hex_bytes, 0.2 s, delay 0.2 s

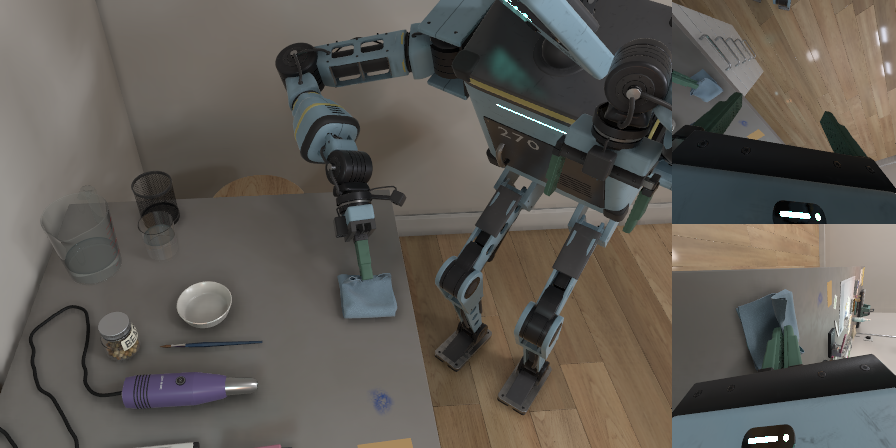R 55 875 773, 15 57 -80, 10 -82 -57, 3. L 364 598 662, 0 100 0, 75 0 -66, 110. Camera 917, 0 69 72, 100 0 0

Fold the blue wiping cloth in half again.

8057D1805800800800FD28007FF800800800800000
